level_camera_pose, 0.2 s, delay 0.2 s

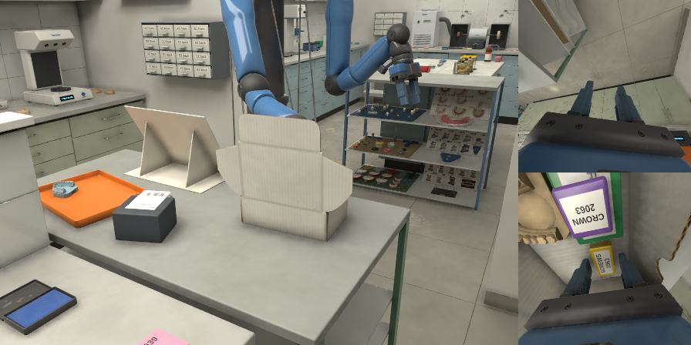R 138 503 1052, 23 97 -12, 47 0 88, 51. L 498 301 1464, 16 93 -34, 90 0 44, 41. Base. Camera 526, -1 35 94, 100 2 0
R534626513523597488547500588051 L625575616516593466590500544041 B500500500

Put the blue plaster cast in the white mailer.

R533615514523597488549500587051 L624575616
